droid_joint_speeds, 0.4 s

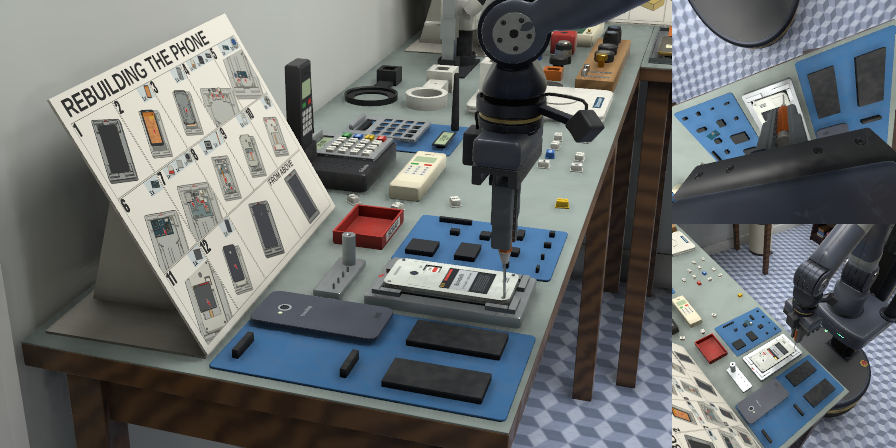R joints -9 20 99 0 62 -168, 431 60 96, 0 0 -100, 6 100 0, 13. Torso joints 380. Base. Camera 254 1055 537, 32 -86 -39, -94 -34 -2

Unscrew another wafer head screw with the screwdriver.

[0.01, -0.04, 0.00, 0.01, 0.03, 0.75, 1.00, 0.000, 0.000, 0.000, 0.000]
